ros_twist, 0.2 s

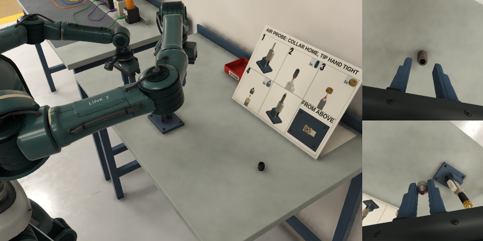R 543 -144 256, -1 0 -100, -57 82 0, 18. L 571 201 67, 0 0 -100, 0 100 0, 37. Base. Camera -33 -880 850, 48 62 -62, 75 -66 -7

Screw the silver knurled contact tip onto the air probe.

right_twist: {linear: {x: 0.052, y: 0.205, z: -0.009}, angular: {x: -0.01, y: -0.03, z: 0.00}}
right_gripper: {position: 0.000}
left_twist: {linear: {x: 0.000, y: 0.000, z: 0.000}, angular: {x: 0.00, y: 0.00, z: 0.00}}
left_gripper: {position: 0.037}
cmd_vel: {linear: {x: 0.000, y: 0.000}, angular: {z: 0.00}}
